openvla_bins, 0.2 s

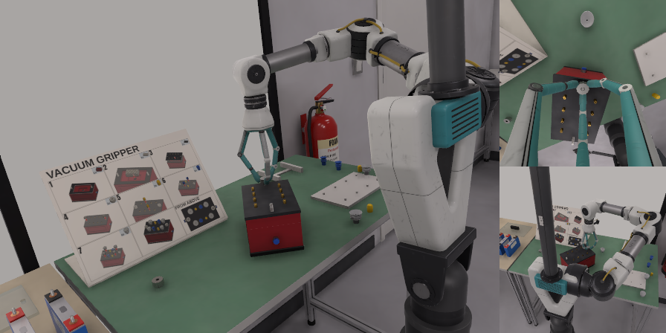R 41 34 1084, 12 94 33, 95 -1 -32, 20, tips 0 -16 199, 14 8 199, -14 9 199. Base. Camera 517, -13 -94 -33

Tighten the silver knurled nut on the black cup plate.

129 128 128 138 202 154 7 128 128 127 127 127 127 130 127 127 128 128 128
